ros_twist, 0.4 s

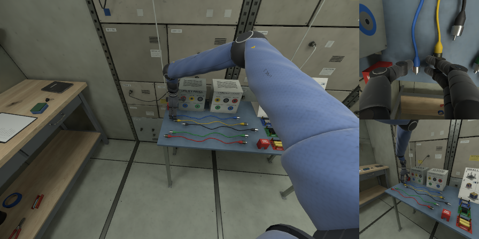R 940 -101 31, 2 2 -100, -97 23 -2, 28, tips 0 -26 176, 15 25 178, -15 25 178. Base. Camera 137 -21 758, 71 -11 -70, -16 -99 0

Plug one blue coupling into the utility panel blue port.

twist: {linear: {x: -0.001, y: -0.005, z: 0.000}, angular: {x: 0.00, y: 0.00, z: 0.00}}
gripper: {position: 0.028}
thumb: {thumb_x: 0.000, thumb_y: 0.000, thumb_z: 0.000}
index: {index_x: 0.000, index_y: 0.000, index_z: 0.000}
middle: {middle_x: 0.000, middle_y: 0.000, middle_z: 0.000}
cmd_vel: {linear: {x: 0.000, y: 0.000}, angular: {z: 0.000}}
